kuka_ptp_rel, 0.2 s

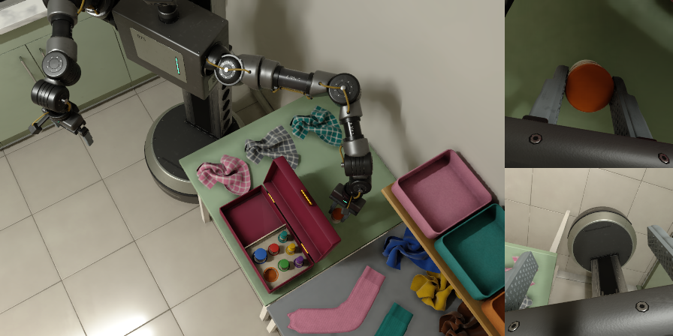R joints 149 -12 -146 74 -27 72 -171, 540 -17 405, 0 0 -100, 0 -100 0, 110. L joints 52 111 -80 79 -50 26 63, 227 796 93, 31 -3 -95, -12 -99 -1, 41. Torso joints 666. Base. Camera 889 772 1753, -36 -18 -91, -51 86 3

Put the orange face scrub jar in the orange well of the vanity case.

R: PTP_REL {A1 0.02, A2 0.03, A3 0.01, A4 0.05, A5 0.00, A6 -0.02, A7 0.00}
L: PTP_REL {A1 0.33, A2 3.54, A3 2.64, A4 5.62, A5 -2.13, A6 -1.17, A7 1.97}
L: GRIP(1.2)
